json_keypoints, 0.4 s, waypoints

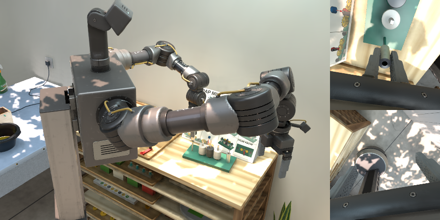R 533 -353 373, 0 0 -100, 0 -100 0, 110. L 515 241 127, 0 0 -100, -72 -70 0, 19. Base. Camera -66 -1075 1029, 27 84 -47, 95 -30 2
{"right": {"points": [532.7, -353.4, 492.9, 532.6, -288.3, 372.9, 532.5, -418.3, 372.9]}, "left": {"points": [515.3, 240.7, 247.2, 501.3, 227.2, 127.2, 529.3, 254.4, 127.2]}, "base": [0.0, 0.0, 0.000]}

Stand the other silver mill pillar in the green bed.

{"right": {"points": [532.1, -353.1, 493.3, 532.0, -288.0, 373.4, 532.0, -418.0, 373.3]}, "left": {"points": [515.4, 240.7, 241.2, 504.8, 230.7, 121.2, 525.8, 250.9, 121.2]}, "base": [0.3, 0.0, 0.000]}
